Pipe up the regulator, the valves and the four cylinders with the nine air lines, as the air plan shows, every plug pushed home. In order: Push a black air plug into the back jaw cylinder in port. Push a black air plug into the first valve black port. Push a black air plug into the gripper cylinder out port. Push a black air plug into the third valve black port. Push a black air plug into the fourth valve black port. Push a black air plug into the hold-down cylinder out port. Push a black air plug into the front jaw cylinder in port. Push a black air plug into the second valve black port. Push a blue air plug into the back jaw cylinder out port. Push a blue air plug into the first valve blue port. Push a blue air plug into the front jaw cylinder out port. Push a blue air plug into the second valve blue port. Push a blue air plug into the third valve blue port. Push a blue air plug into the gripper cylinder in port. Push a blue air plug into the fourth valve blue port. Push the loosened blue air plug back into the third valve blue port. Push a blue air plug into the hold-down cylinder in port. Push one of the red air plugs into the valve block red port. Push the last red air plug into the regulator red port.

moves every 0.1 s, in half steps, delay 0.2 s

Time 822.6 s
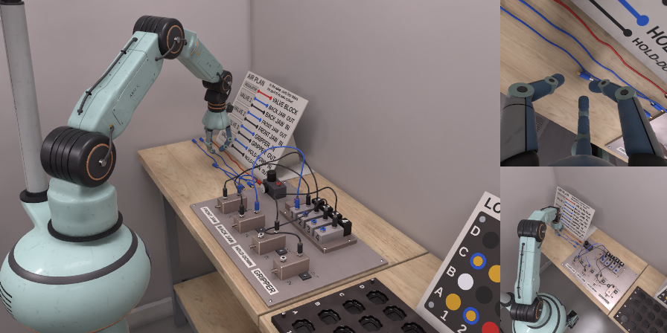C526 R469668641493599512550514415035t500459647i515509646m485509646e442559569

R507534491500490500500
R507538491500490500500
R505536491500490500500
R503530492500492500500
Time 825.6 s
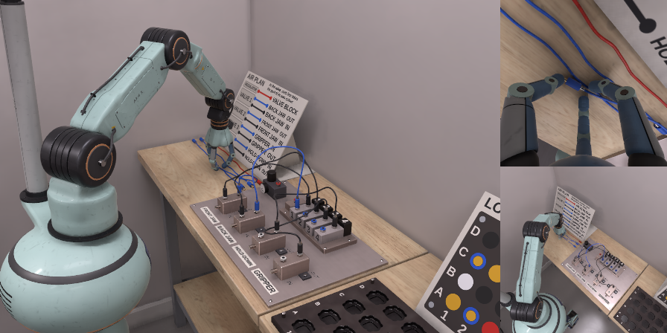C526 R471683638494599509560511421035t500459647i515509646m485509646e445567572

Ri493496500m507496500
Rt500501500
Rm506496500
Ri497498500m503498500
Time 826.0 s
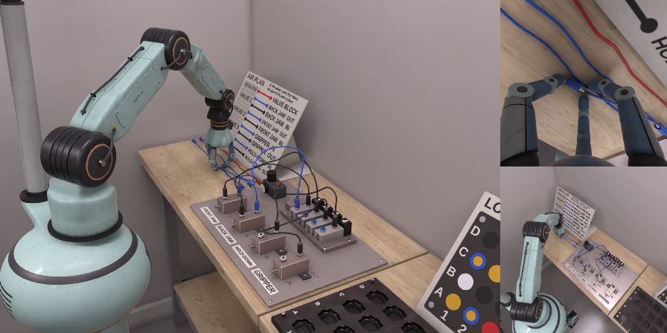C526 R471683638494599509560511421029t500459647i512507647m489507647e445567572

hold
hold
hold
hold
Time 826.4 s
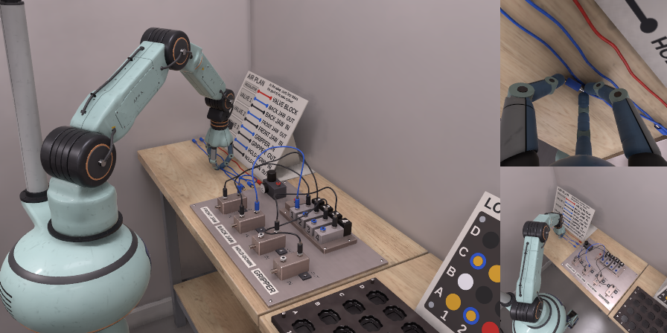C526 R471683638494599509560511421025t500459647i509505647m491505647e445567572

hold
R500496500
R500490500
R502482498t500499500
R502476498
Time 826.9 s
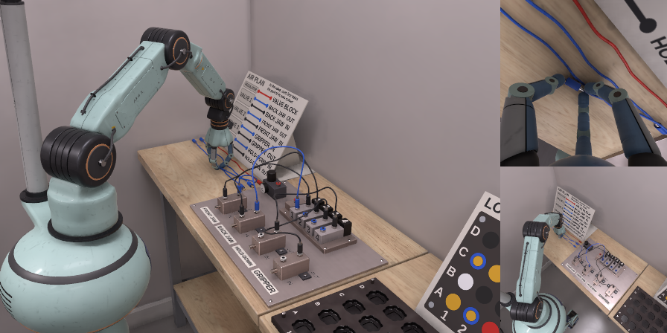C526 R471682638494599509560511421025t500459647i509505647m491505647e445566572

R502474498
R502474496
R502474496
R502476496
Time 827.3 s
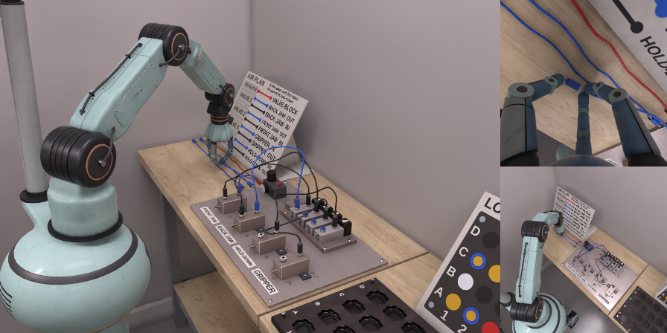C526 R472677638494599509560511421025t500459647i509505647m491505647e444563570

R502480498
R500484500
hold
hold
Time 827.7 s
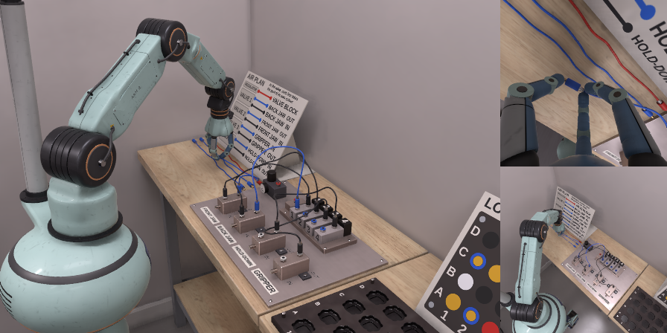C526 R472672637494599509560511421025t500459647i509505647m491505647e444560568

hold
hold
hold
Rt500513502
Rt500510503
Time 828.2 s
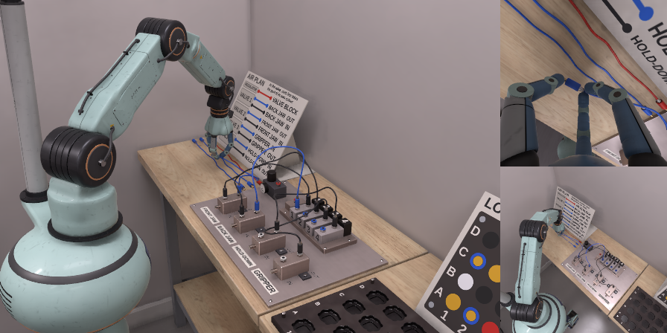C526 R472672637494599509560511421025t500459647i509505647m491505647e444560568

Rt500511502
Rt500514500
Rt500516498
Rt500514498
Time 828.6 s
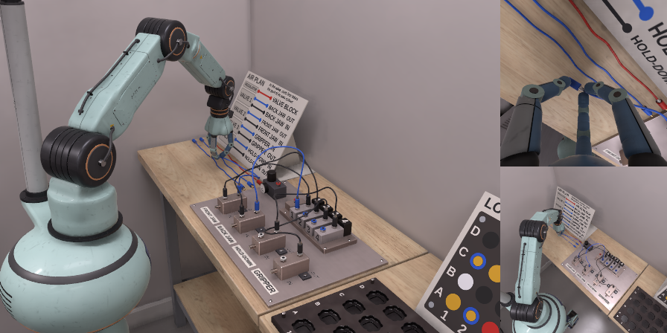C526 R472672637494599509560511421016t500472649i509505647m491505647e444560568

Rt500508498
hold
hold
hold
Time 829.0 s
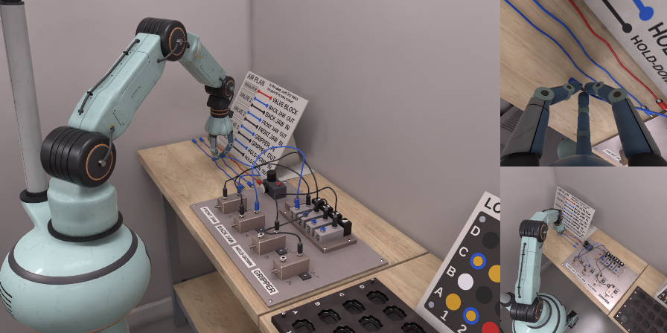C526 R472672637494599509560511421007t500486647i509505647m491505647e444560568

hold
hold
R502490496498498500500
R503478492498496498500
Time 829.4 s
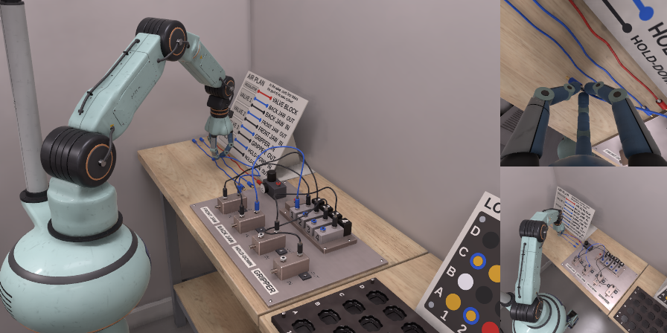C526 R472672637494599509560511421007t500486647i509505647m491505647e444560568

R505468487498496498500
R502464484498494498500
R504462481498494498500
R504462481498494498500
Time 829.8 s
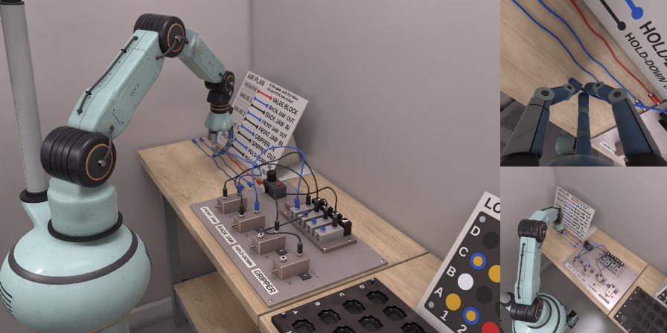C526 R473666635495600507563509423007t500486647i509505647m491505647e443556566

R504464481496494498500
R504462481496492498500
R502462480498492498500
R502462478498494498500
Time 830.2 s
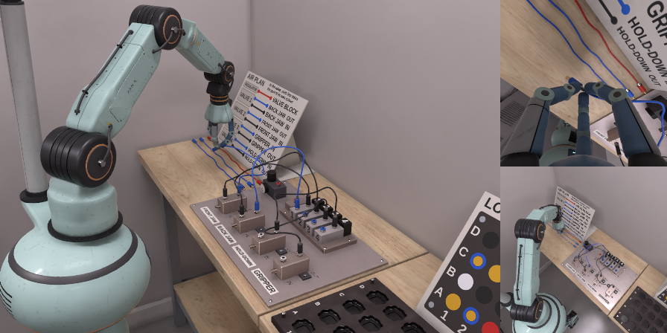C526 R473658630496600505567506426007t500486647i509505647m491505647e441550562

R502460478496494498500
R502464480496492498500
R502464480498488498500
R501462476498486498500
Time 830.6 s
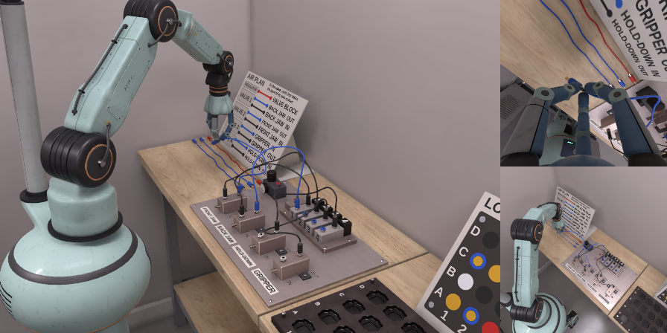C526 R474650626497600503571504429007t500486647i509505647m491505647e440545557

R501464474498484498500
R499466474500482500500
R497466474500482500500
R497466472498482498500
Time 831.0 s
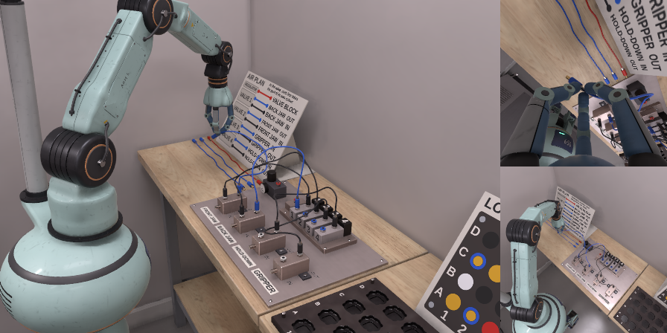C526 R474641620498600502580503440007t500486647i509505647m491505647e438539552

R495468472498482498500
R495468472500482500500
R495468470500484500500
R495468470498482500500
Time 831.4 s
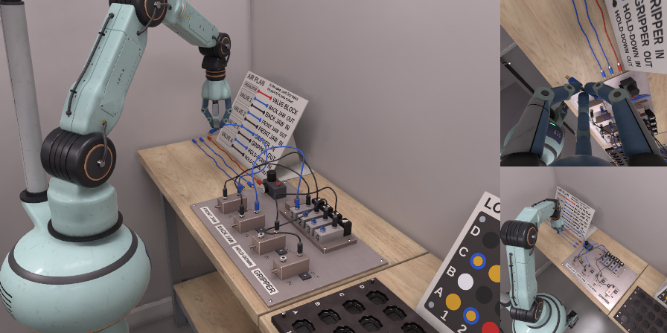C526 R473635614499600502586502449007t500486647i509505647m491505647e435534546

R497470470498482500500
R499470470498482498500
R499470470500482498500
R496472468500482500500
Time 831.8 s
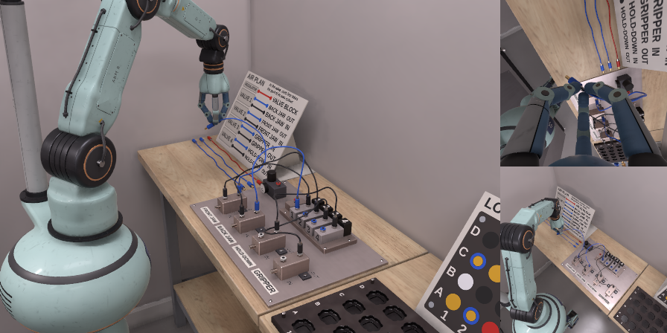C526 R472628608499600501592501461007t500486647i509505647m491505647e432529540

R496474466498482500500
R496474466498482500500
R498474466498482498500
R500474466500482498500
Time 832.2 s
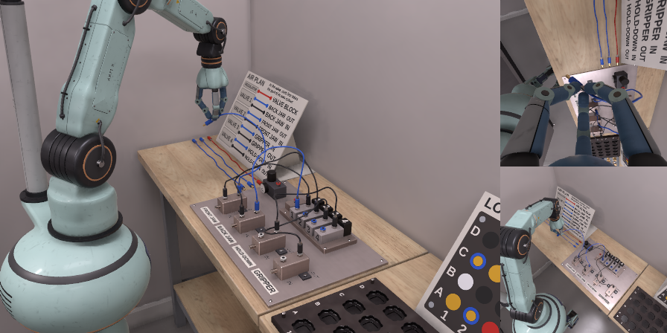C526 R472622601499600501597501474007t500486647i509505647m491505647e429525533

R500476466500480498500
R500474466500476498500
R500474464500476498500
R502474462500476498500
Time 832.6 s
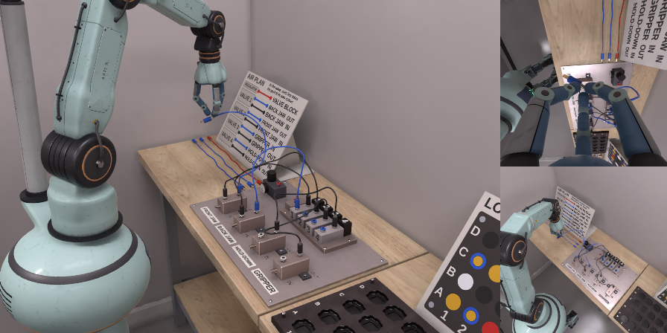C526 R472617593501600501599499490007t500486647i509505647m491505647e426521526

R502476462500476496500
R502478464500478496500
R502480464500478498500
R502480464500476498500
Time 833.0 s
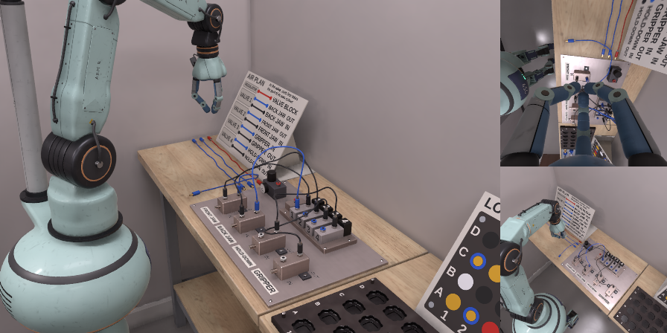C526 R472611585504600502600496507006t500486647i509505647m491505647e422518519

R502480462500476496500
R504480463500478496500
R506482463500476498500
R510482463500474498500
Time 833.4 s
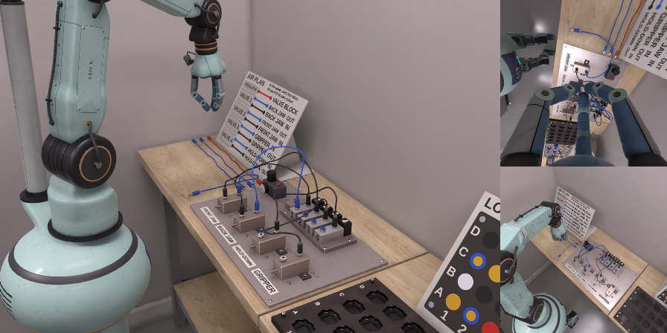C526 R473607577505600503597494525006t500486647i509505647m491505647e417516512

R514486462500474496500
R516488462500474496500
R518492466500474496500
R520494466502472496500
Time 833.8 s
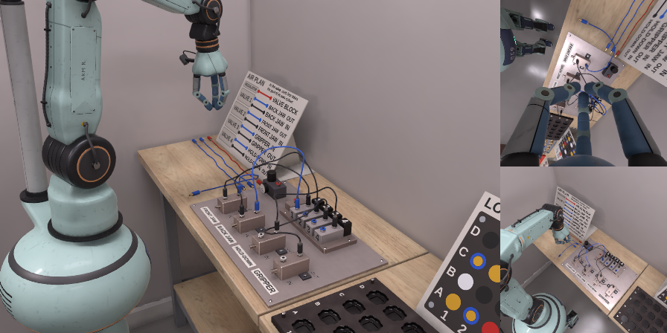C526 R476604569507600504590492543006t500486647i509505647m491505647e414515507

R524496465504470496500
R524494467504470496500
R525494469504472496500
R525494469504472496500
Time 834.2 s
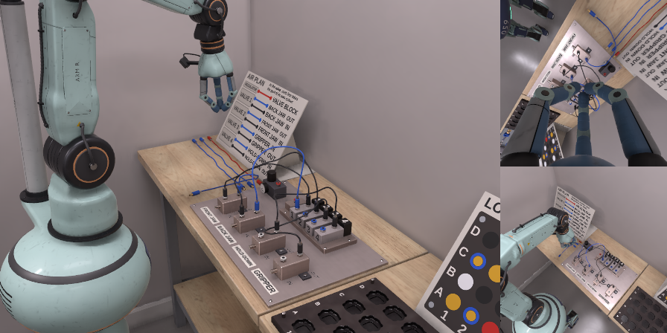C526 R481603561509599509578488561006t500486647i509505647m491505647e411515504

R525494469502472496500
R525494471502470496500
R527496471504470496500
R529498469504472498500
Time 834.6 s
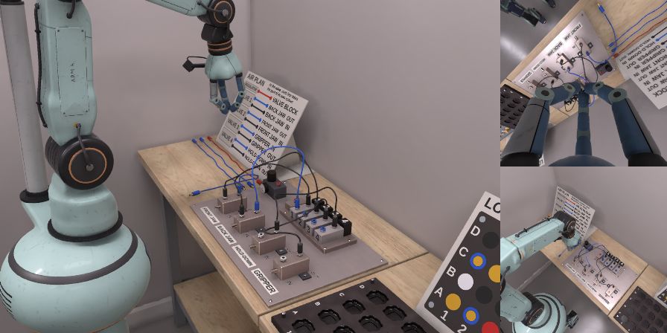C526 R486601555509599513562484577006t500486647i509505647m491505647e410515503

R531498468504472498500
R531500472504472496500
R528500479504478496500
R519500486502486498500
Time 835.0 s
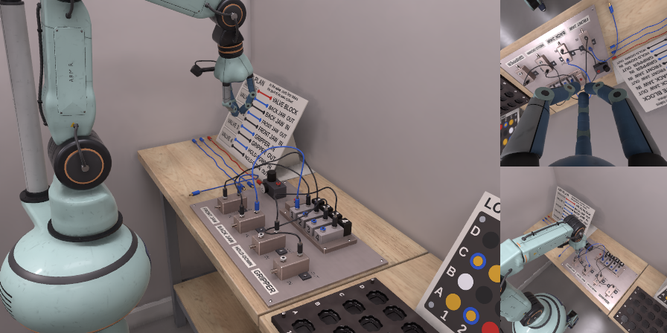C526 R493601548508598519542480588006t500486647i509505647m491505647e412515503

R509500493500492498500
hold
hold
hold
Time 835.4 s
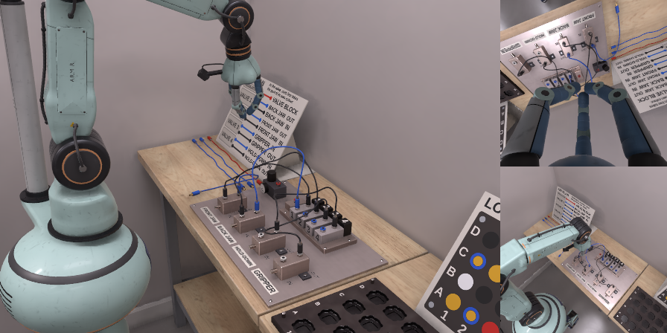C526 R495601547508598520538479590006t500486647i509505647m491505647e413515504

Rt500490499i506504500m494504500
hold
Rt500488499
Rt500485501
Rt500483501
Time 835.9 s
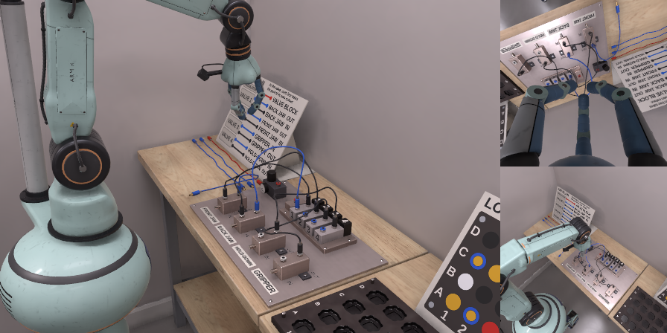C526 R495601547508598519538479590021t500476646i514508647m486508647e413515504

Rt500486501
hold
hold
hold
